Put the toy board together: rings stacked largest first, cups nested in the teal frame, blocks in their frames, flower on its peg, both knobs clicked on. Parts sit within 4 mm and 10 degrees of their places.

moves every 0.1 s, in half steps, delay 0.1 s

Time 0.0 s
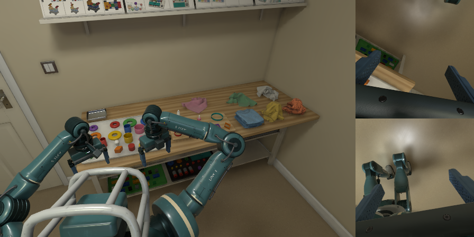C536 R472660397500600500577500563110e542629384 L408664386500600500422500437110e370641329

hold
B502499498
B507495493
B515489487
B522482480
B529477474
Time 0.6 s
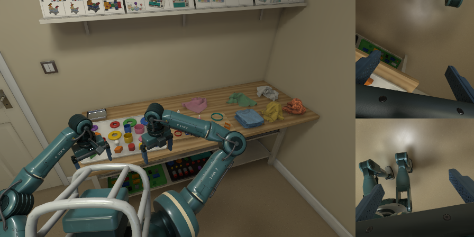C536 R475660403500600500580500561110e544629387 L411664394500600500420501440110e371641339

B534473468
B539469463
B543465459
B545463457
B547462456
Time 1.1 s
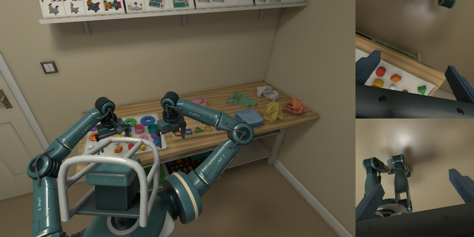C536 R491660427500600500587500549110e557629402 L426664427500600500413500451110e379641378

B547462455
B547462455
B546463456
B543465459
B539468463
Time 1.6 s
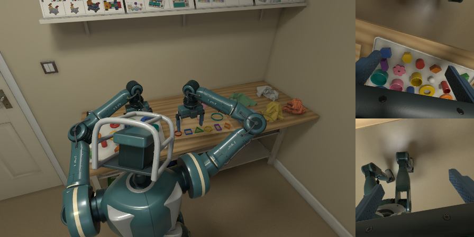C536 R513660452500600500594500534110e575629416 L449664462500600500406500466110e395641422

B535472468
B529477473
B523482478
B516488484
B509493491
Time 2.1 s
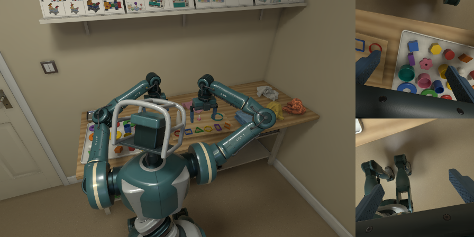C536 R528661465499600500597501525110e586629423 L466664481500600500403500475110e407641446

hold
hold
hold
hold
hold
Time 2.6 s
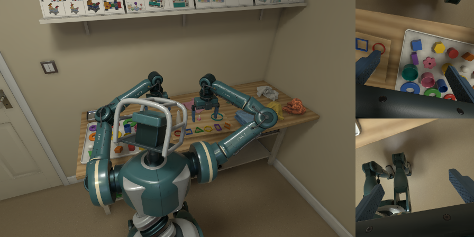C536 R529660465500600500597500524110e587629423 L466664481500600500403500476110e408641447

B502499498
B509494492
B521486482
B532477472
B541471465
